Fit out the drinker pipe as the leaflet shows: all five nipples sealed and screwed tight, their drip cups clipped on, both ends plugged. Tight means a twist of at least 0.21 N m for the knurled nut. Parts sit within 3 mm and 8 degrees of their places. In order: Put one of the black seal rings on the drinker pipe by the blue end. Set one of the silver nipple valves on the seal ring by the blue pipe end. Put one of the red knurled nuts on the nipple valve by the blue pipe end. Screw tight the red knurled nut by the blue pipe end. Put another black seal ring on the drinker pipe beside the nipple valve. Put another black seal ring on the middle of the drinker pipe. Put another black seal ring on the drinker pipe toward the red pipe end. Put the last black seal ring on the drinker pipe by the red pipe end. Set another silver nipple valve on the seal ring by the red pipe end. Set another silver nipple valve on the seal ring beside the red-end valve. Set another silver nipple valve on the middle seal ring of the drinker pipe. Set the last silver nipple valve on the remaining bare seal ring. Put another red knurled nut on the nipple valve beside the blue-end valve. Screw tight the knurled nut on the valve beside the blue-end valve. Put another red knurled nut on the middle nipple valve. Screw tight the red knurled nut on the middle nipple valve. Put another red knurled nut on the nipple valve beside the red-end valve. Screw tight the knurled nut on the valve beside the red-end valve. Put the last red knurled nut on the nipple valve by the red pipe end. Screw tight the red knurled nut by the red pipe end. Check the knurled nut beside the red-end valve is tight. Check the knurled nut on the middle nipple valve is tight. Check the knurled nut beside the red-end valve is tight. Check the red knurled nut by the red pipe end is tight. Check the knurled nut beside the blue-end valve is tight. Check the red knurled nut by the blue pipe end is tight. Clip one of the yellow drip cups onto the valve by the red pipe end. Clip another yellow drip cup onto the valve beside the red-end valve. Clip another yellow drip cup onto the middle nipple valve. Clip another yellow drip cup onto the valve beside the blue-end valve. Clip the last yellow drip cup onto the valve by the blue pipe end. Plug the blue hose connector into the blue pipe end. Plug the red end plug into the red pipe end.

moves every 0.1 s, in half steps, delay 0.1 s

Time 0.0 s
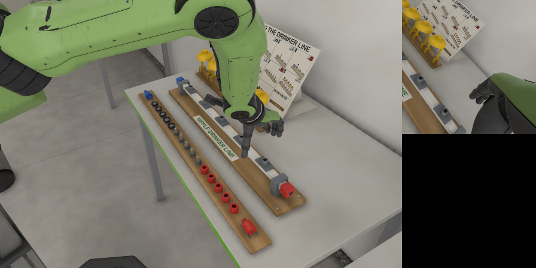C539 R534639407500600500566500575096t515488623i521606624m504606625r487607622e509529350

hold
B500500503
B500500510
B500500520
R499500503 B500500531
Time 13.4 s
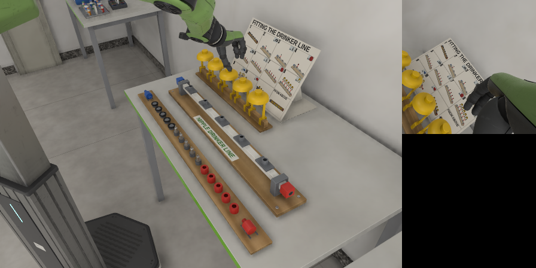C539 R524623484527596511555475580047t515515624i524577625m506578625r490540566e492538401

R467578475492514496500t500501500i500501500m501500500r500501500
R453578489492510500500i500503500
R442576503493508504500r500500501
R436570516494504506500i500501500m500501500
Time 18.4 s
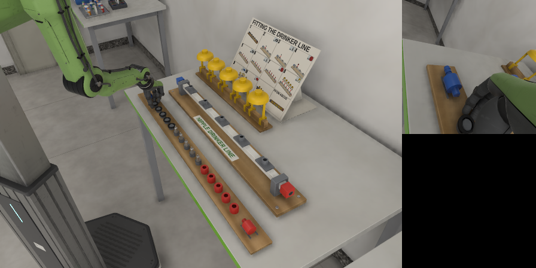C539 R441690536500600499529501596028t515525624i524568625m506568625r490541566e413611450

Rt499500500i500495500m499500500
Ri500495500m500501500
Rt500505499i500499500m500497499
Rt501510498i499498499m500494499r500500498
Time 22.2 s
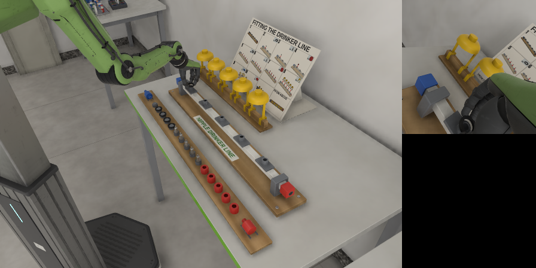C539 R481672540499600500559500581023t514527624i524564624m506566625r489542556e436607456

R500512500
R500512500500498500500
R500510500
R499506498
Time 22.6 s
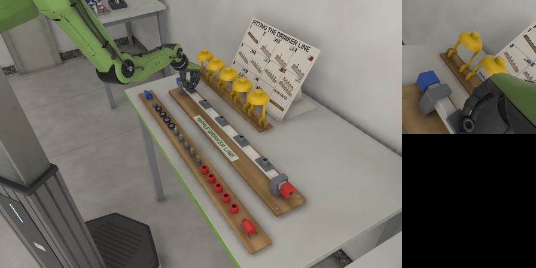C539 R481674540500600500558500581023t514527624i524564624m507566625r489542556e436606457

R500502500500500500500
Rt501508499i499499501m499494498
hold
Rt501510498i499499500m500493498
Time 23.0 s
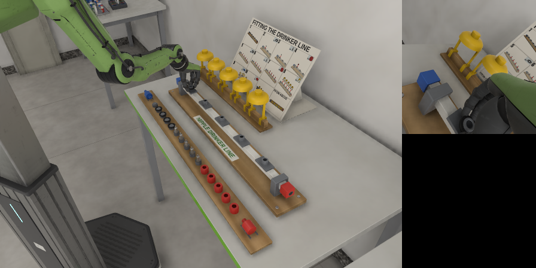C539 R481675540500600500558500581023t514527624i524563625m506566625r489542556e436606457

R500504500t501511497i500498499m500493497r500501500
R502506499t501512497
hold
hold
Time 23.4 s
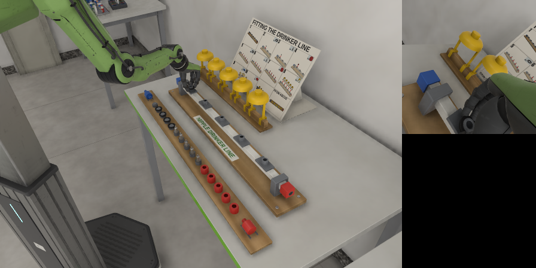C539 R481675540500600500558500581022t515527624i524563624m506565625r489543556e436606457

Rt500509498m500495498
Rt500503499i500499500m500498499
Rt500499500i500501500m500501500
Rt500498500i500502500m500502500
Rt500497500i500504500m500503500
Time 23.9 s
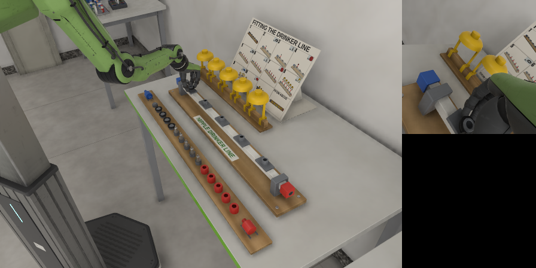C539 R481675540500600500558500581024t514526624i524563624m506566625r489543556e436606457

Rt500496500i500506501m500504500
Rt500495500i500510501m500505500r500498504
R500504500t501497500i500512501m500504500r501497506
Ri500512501r501497507
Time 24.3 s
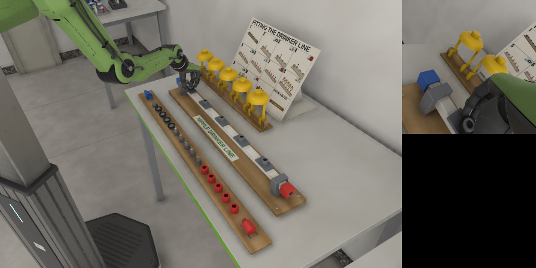C539 R481675540500600500558500581032t514521625i523566624m506571625r489543557e436606457

Ri500510501r500499505
Ri500500501r500500504
Ri500496500
hold
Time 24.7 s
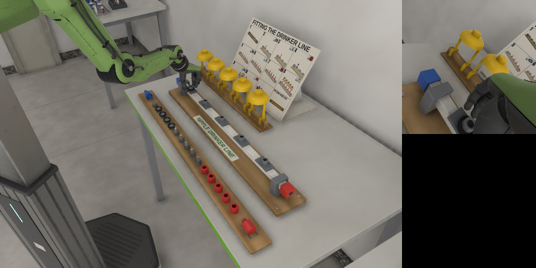C539 R481676540499600500558501581040t515520624i523578625m506573625r490540565e436606457

hold
hold
R500488500
R500474500
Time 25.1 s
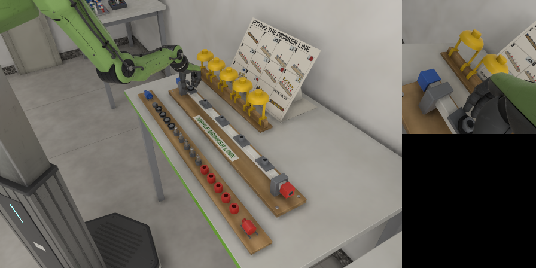C539 R481675540499600500558501581038t515520624i523574625m506573625r490540566e436606457

R499460498500502500500
R498456492
R493464471500504500500
R489478445500506500500
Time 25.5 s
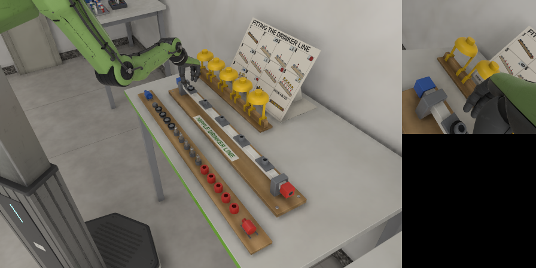C539 R481667539500600500559500580038t515520624i523574625m506573625r490540566e436607455

R482494422500506500500
R479502412500506500500
R479508410500506500500
R479508412500506500500
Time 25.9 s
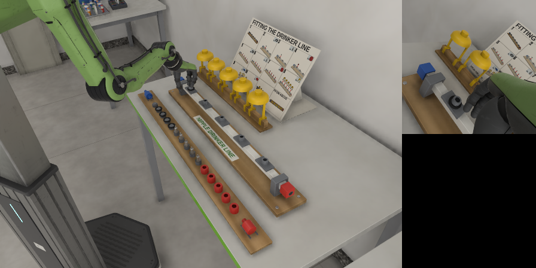C539 R477666523500600500563500578038t515520624i523574625m506573625r490540566e433610440

R477508413498506501500
R477508411
R477508411500504500500
R479508410
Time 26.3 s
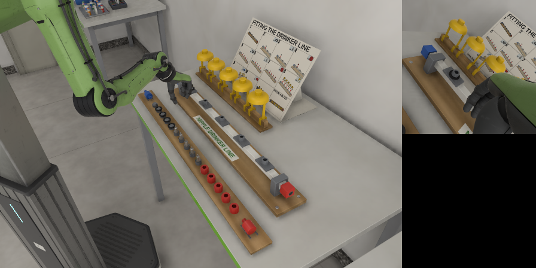C539 R473667505500600500566500576038t515520624i523574625m506573625r490540566e430610421

R478512417
R479520425498498501500
R483534445498496501500
R489544466500496500500
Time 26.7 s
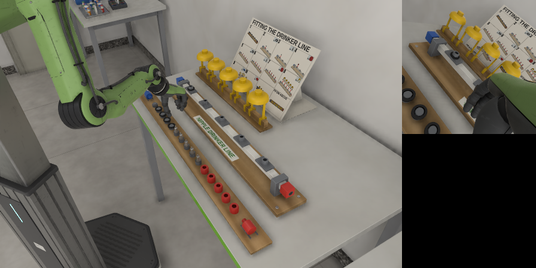C539 R468670488500600500566501576038t515520624i523574625m506573625r490540566e429605404

R495544485
R499534496500498500500
R501518502
R501506502
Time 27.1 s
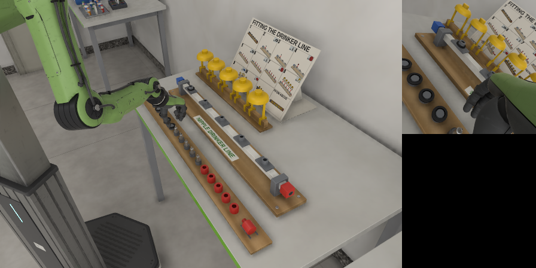C539 R468678485500600500564500577038t515520624i523574625m506573625r490540566e427605402

hold
hold
R499512498t500505500i500496500m500496500
R499524498
R501530497500498500500t500505500i500496500m500496500
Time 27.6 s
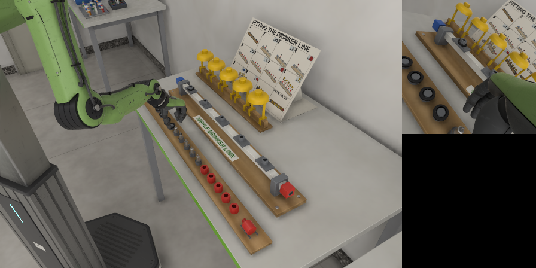C539 R468680485499600500564501577034t515522625i523572625m506571625r490540566e427605403

R502530499t500501500i501500500m500499500
R499526498t500506499i500498500m500498500r500500499
R499520498t500501500i500500501m501500500r500500501
Rt500505499i499497500m500498500r500500499
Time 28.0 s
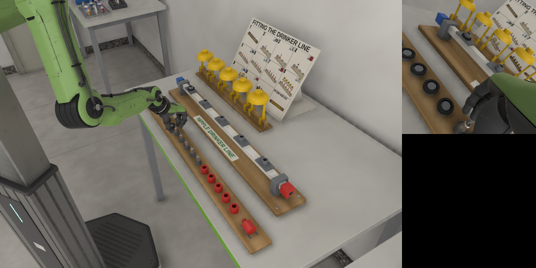C539 R468686485499600500563500578026t515527624i524569625m506568625r490540565e426606405

Rt499500500i500499500m500499500r500500501
Rt500498500
R500500500
Rt500503500i500496500m500496500
Rt500504500i500495500
